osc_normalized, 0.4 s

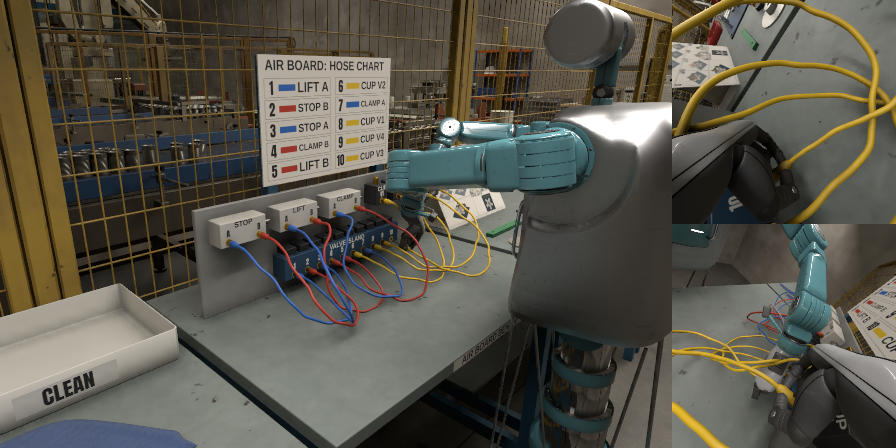R 534 -145 174, 2 0 -100, 0 100 0, 1, tips 18 36 106, 18 58 107, 7 45 63. L 539 -45 31, 23 33 -91, -21 93 29, 1, tips 18 -36 105, 19 -59 107, 7 -45 63. Base. Camera -267 1034 541, 68 -67 -30, -70 -71 0

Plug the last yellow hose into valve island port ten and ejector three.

[0.058, 0.006, 0.007, 0.000, 0.000, 0.000, 1.00, 0.000, 0.000, 0.000, 0.000, 0.000, 0.000, 0.000, 0.000, 0.000, 0.062, 0.014, 0.019, 0.010, 0.010, -0.014, 1.00, 0.000, 0.000, 0.000, 0.000, 0.000, 0.000, 0.000, 0.000, 0.000, 0.000, 0.000, 0.000]
